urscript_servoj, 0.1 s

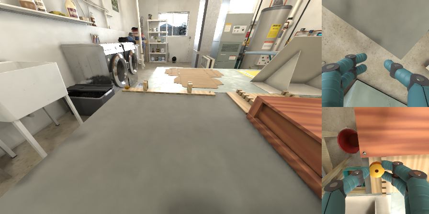R joints 36 129 -89 79 149 -56 -113, 121 -747 164, 0 0 -100, 59 81 0, 20, tips 0 -19 145, 12 19 146, -12 18 146. L joints 98 62 -93 109 -85 71 -118, 436 173 111, 0 0 -100, -100 8 0, 31, tips 0 25 146, 12 -23 146, -12 -24 147. Torso joints 476. Base. Head -30 32. Camera 186 -45 250, 73 -42 -53, -50 -87 0
servoj([0.6311, 2.2524, -1.5465, 1.3833, 2.5981, -0.9786, -1.9727]) # right
rq_move(214) # right
set_thumb([0.000, -0.019, 0.145]) # right
set_index([0.012, 0.019, 0.146]) # right
set_middle([-0.012, 0.018, 0.146]) # right
servoj([1.7170, 1.0755, -1.6221, 1.9065, -1.4865, 1.2380, -2.0574]) # left
rq_move(193) # left
set_thumb([0.000, 0.025, 0.146]) # left
set_index([0.012, -0.023, 0.146]) # left
set_middle([-0.012, -0.024, 0.147]) # left
set_torso([0.476])
set_base([0.000, 0.000, 0.0000])
set_head([-0.5224, 0.5592])

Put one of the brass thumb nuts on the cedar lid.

servoj([0.7297, 2.2531, -1.6591, 1.3466, 2.5869, -0.9963, -2.0199]) # right
rq_move(244) # right
set_thumb([0.000, -0.009, 0.142]) # right
set_index([0.012, 0.012, 0.144]) # right
set_middle([-0.012, 0.011, 0.144]) # right
servoj([1.7146, 1.0730, -1.6232, 1.9029, -1.4866, 1.2371, -2.0597]) # left
set_thumb([0.000, 0.024, 0.146]) # left
set_index([0.012, -0.024, 0.146]) # left
set_middle([-0.012, -0.023, 0.146]) # left
set_base([0.000, 0.000, -0.0003])
set_head([-0.5200, 0.5595])
